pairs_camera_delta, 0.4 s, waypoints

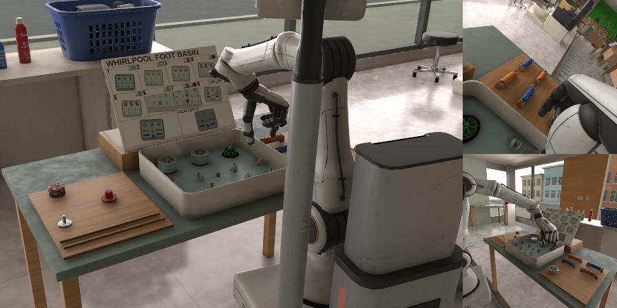R 97 -59 1655, 0 90 43, 77 -27 57, 45, tips 21 21 176, 21 112 178, 9 62 105, -14 57 93, -31 56 84. Base. Camera 754, 2 -91 -42

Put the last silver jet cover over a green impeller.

position x=+123 y=+25 z=+2 rotation rx=+1.0 ry=-23.0 rz=-10.8 grip=+1 thumb thumb_x=+0 thumb_y=+0 thumb_z=+0 index index_x=+0 index_y=+0 index_z=+0 middle middle_x=+0 middle_y=+0 middle_z=+0 ring ring_x=+0 ring_y=+0 ring_z=+0 little little_x=+1 little_y=-1 little_z=+0
